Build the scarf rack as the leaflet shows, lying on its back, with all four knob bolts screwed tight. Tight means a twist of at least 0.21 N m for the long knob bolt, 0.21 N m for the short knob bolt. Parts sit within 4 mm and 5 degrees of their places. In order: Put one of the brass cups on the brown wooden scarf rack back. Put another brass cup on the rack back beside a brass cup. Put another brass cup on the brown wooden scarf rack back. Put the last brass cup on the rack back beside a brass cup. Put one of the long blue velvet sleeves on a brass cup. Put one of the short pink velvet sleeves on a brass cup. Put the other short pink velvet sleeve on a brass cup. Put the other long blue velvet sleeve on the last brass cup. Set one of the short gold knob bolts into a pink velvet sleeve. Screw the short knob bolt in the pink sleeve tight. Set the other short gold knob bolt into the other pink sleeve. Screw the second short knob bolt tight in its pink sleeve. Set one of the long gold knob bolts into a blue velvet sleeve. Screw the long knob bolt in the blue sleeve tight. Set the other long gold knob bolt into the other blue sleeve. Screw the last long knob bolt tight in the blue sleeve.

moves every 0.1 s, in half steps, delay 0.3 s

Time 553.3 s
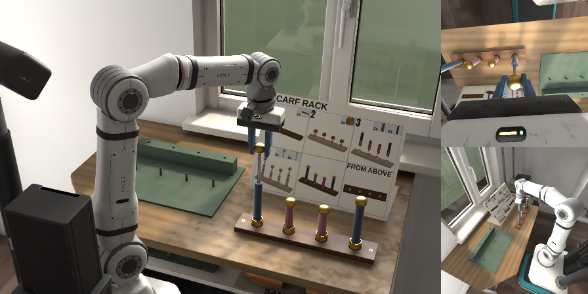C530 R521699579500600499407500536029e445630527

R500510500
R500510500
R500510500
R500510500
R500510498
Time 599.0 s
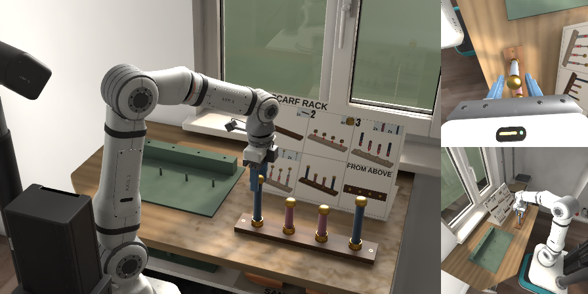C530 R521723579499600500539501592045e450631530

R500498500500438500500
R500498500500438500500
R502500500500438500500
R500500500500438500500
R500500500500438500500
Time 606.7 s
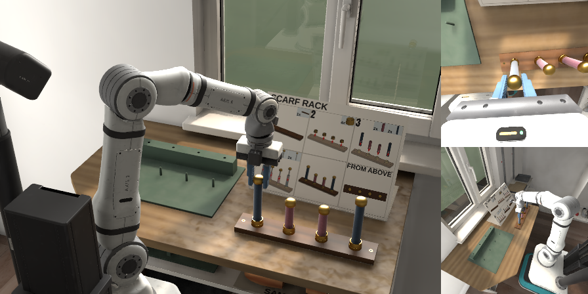C530 R521723579500600501593500464034e449631529

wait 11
R500500500500494500500
R500500500500472500500
R500500500500450500500
R500498500500440500500
R500498500500438500500
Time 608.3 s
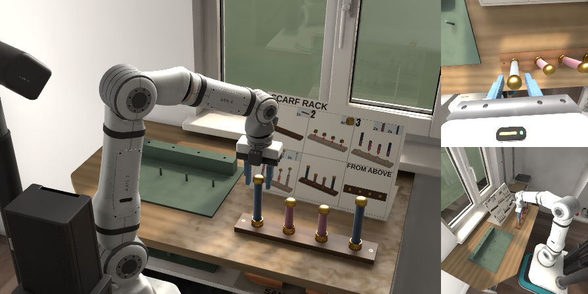C530 R521723579500600501595500468045e449631529

R500500500500438500500
R500500500500438500500
R500500500500438500500
R500500498500438500500
R500500498500438500500
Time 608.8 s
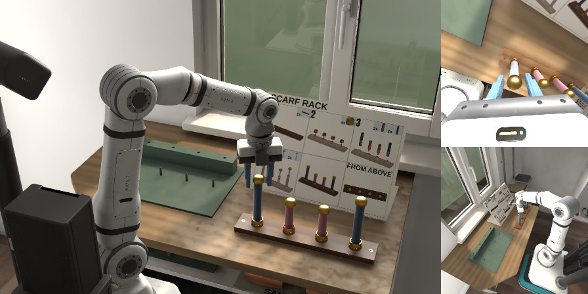C530 R521723579499600501597500524045e449631529

R500500500500438500500
R498500500500438500500
R500500500500438500500
R500500500500438500500
R500500500500438502500
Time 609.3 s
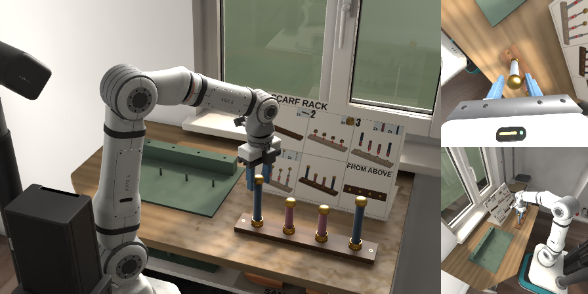C530 R521723579499600501568500573045e449631529

R500500500500440502500
R500500500500440500500
R500500500500438500500
R500498500500438500500
R500500500500438500500
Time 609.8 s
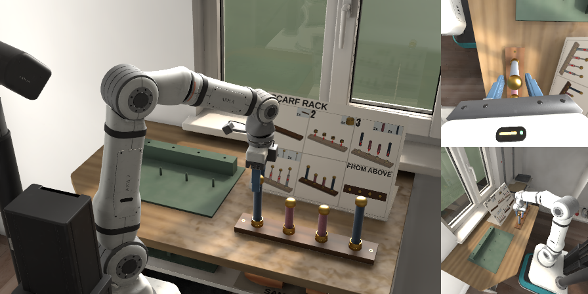C530 R521723579498600500522500597045e450631530

R500500500500438500500
R500500500500438500500
R500500500500438500500
R498500500500438500500
R500498500500438500500
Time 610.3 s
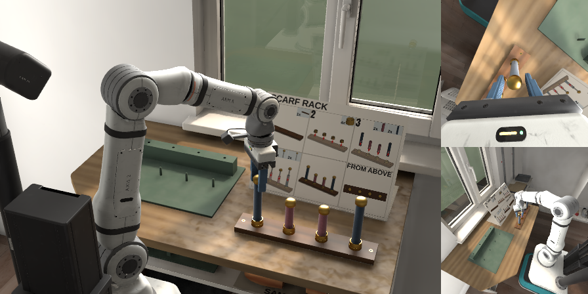C530 R521723579499600499465500594045e450631530

R500498500500440500500
R500500498500440500500
R500500498500444500500
R502500500500466500500
hold
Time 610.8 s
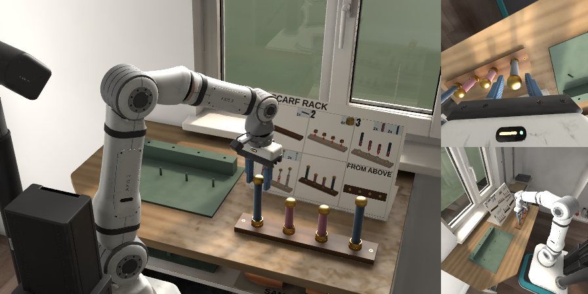C530 R520723579499600498416500555045e450631530

hold
hold
hold
hold
hold
R500500500500500500495
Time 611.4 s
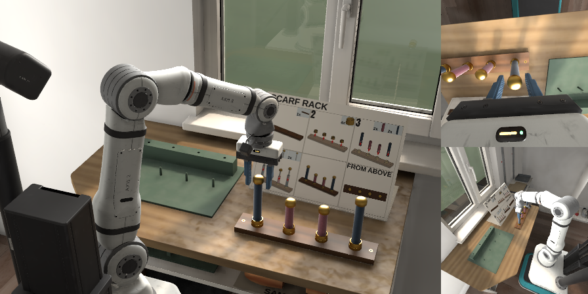C530 R521723579500600498407500536045e450631530

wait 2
R500500500500500500495
hold
R500500500500500500495
hold
R500498500500500500495
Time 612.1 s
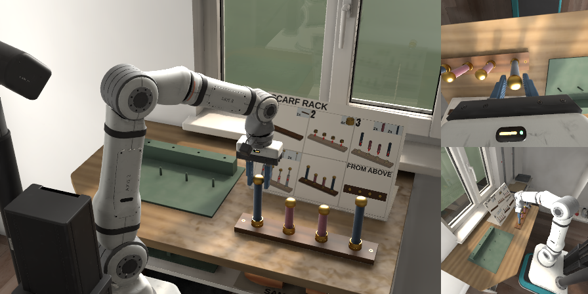C530 R521723579500600498407500536035e450631530

hold
R500498500500500498495
hold
hold
R500498500500500500500
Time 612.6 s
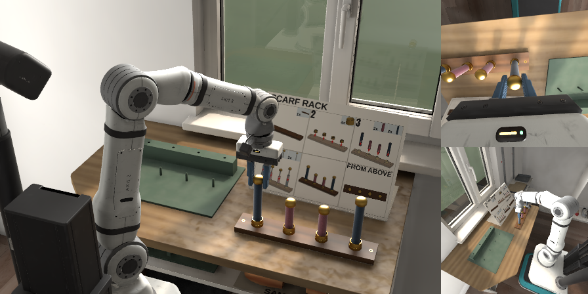C530 R521723579500600498407500536030e450631530

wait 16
R500498500500506500500
R500500500500536500500
R500500500500566500500
R500500500500578500500
R500500500500580500500
R500500500500580500500
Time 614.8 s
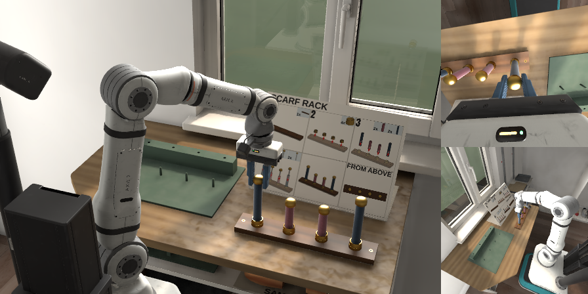C530 R521723579500600498411500546029e450631530

R500500500500580500500
R500500500500580500500
R500500500500580500500
R500500500500580500500
R500500500500580500500
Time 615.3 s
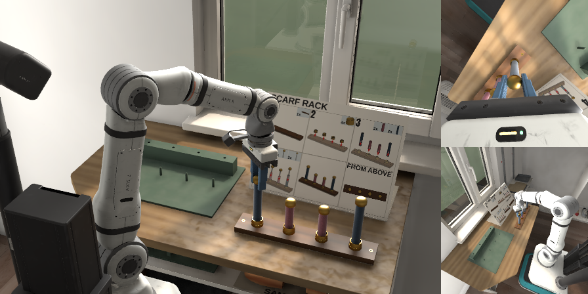C530 R521723579499600499473500596029e450631530

R500500500500580500500
R500500500500580500500
R500500500500580500500
R500500500500578500500
R500500500500578500500
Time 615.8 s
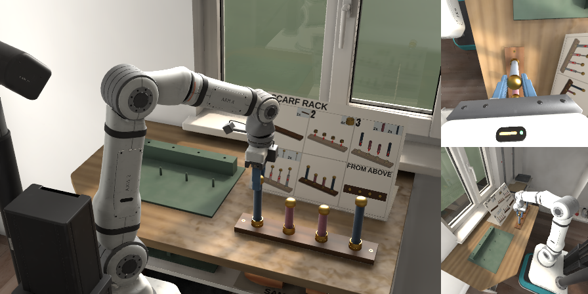C530 R521723579498600500539500592029e450631530

R500500500500580500500
R500500500500580500500
R500500500500580500500
R500500500500580500500
R500500500500580500500
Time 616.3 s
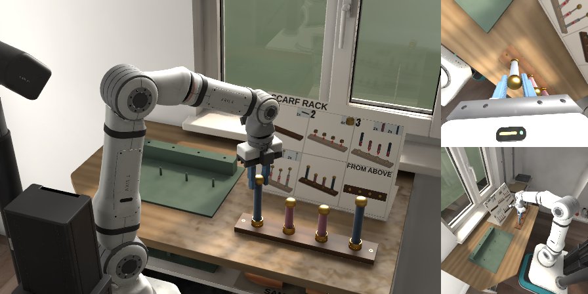C530 R521723579499600501594500534029e449631529

R500500500500572500500
R500500500500544500500
hold
hold
R500498500500500500516
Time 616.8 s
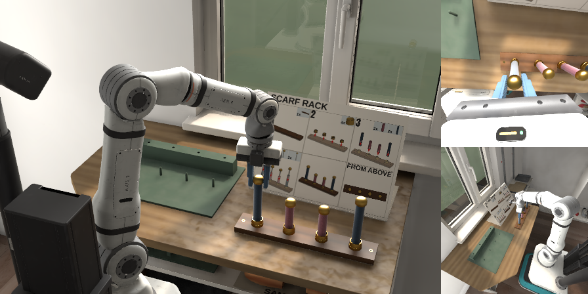C530 R521723579500600502595500470029e449631529

hold
hold
hold
hold
hold
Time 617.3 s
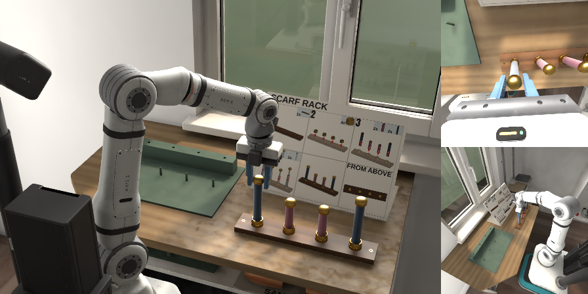C530 R521723579500600502593500464040e449631529

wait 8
R500500498498488500500
R500500498496472500500
R500500500498440500500
R500500502500408500500
R500500500500394500500
R498500500500392500500
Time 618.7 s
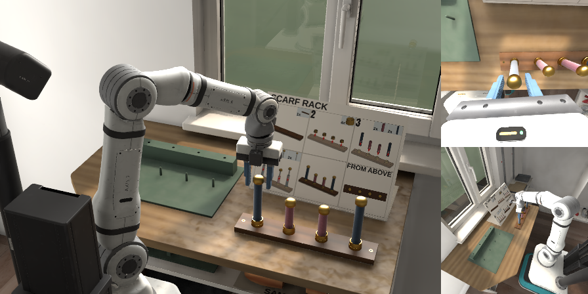C530 R521723579500600500598500479045e449631529

R498500500500392500500
R500500500500392500500
R502500500500392500500
R500500500500392500500
R500500500498392500500
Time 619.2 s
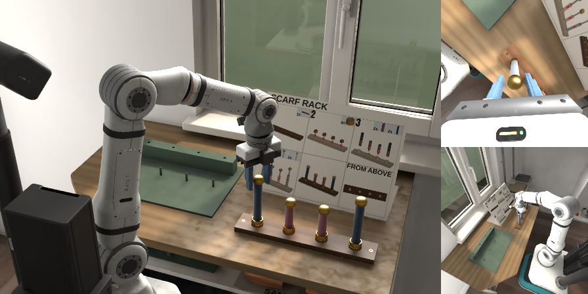C530 R521723579500600500579500562045e449631529

R500498500498392500500
R500498500500392502500
R500500498500392502500
R500500500500392500500
R500500500500392500500
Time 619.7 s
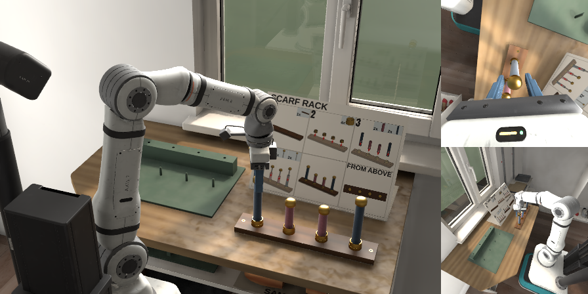C530 R521723579500600500489500599045e449631529

R500500500500392500500
R500500500500392500500
R500500500500392500500
R498500500500392500500
R500500500500392500500
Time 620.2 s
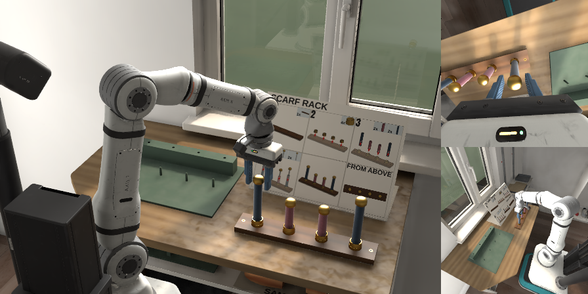C530 R520723579500600500410500544045e449631529

R500498500500392500500
R500498500500392500500
R500500500500392500500
R500500500500392500500
R502500500500392500500
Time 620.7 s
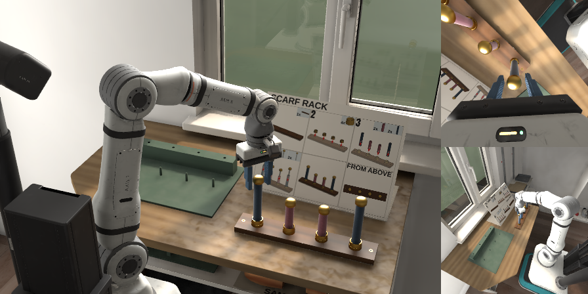C530 R520723579500600500421500439045e449631529

R502500500500392500500
R500500500500398500500
R500500500500436500500
hold
R500500500500496500500
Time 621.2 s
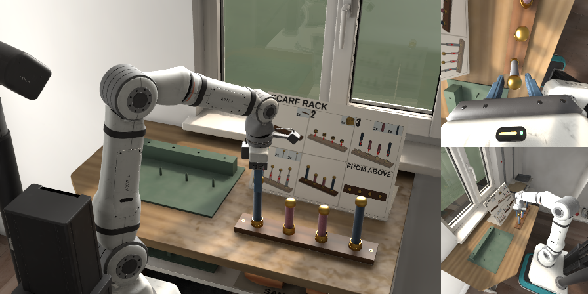C530 R521723579500600500500500400045e449631530

hold
hold
hold
R500498500500502500495
R498498500
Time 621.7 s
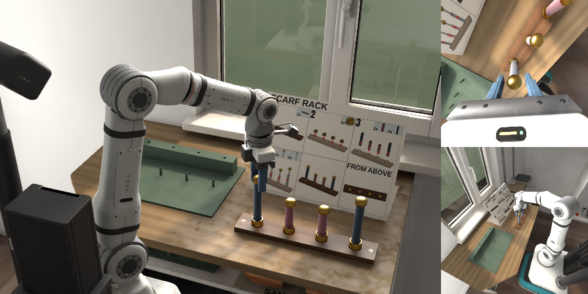C530 R521723579500600500529500404045e449631530

hold
R498500500500500500495
R500500500500500500495
R500500500500500500495
R500500500500500500495
R500500500500500500495
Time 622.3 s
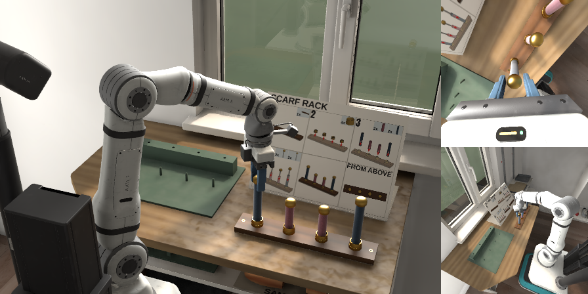C530 R520723579500600500528500404038e449631529

R500500500500500500495
hold
R500500500500500500495
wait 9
R500500500500514500500
R500500500500530500500
R500500500500538500500
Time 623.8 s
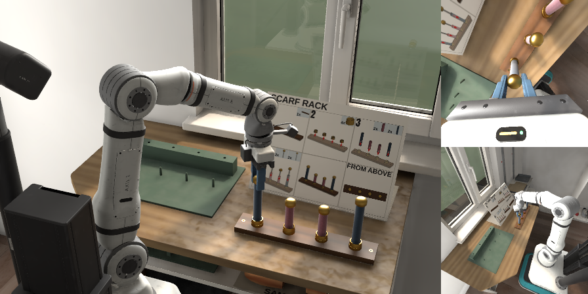C530 R520723579500600500528500404029e449631529

R500500500500538500500
R500500500500538500500
R500500500500536500500
R500500498500536500500
R500500498500538498500
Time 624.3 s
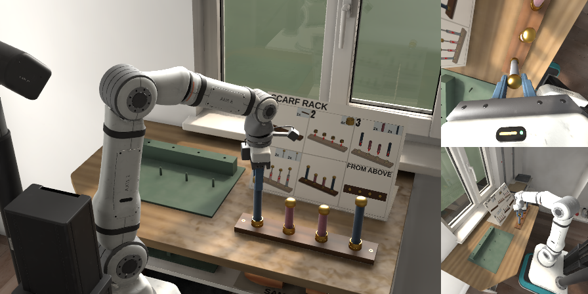C530 R520723579500600500503500400029e449631529

R500500498500538498500
R500500498500536500500
R500500498500536500500
R500500498500538500500
R500500498500538500500
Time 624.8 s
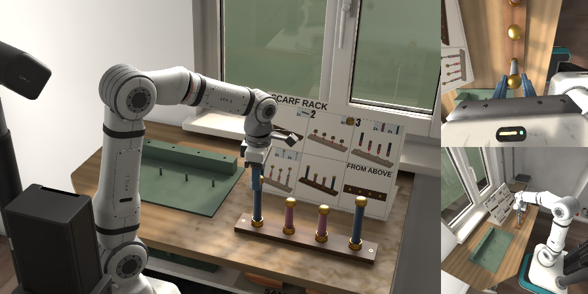C530 R520723579501600500469500405029e449631529

R500500498500536500500
R500500498500536500500
R500500498500538500500
R500500498500538500500
R500500498500536500500
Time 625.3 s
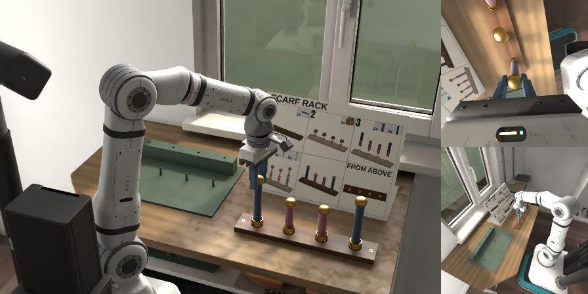C530 R520723579500600499436500424029e449631529

R500500498500536500500
R500500498500536500500
R500500498500538500500
R500500498500538500500
R498500498500536500500
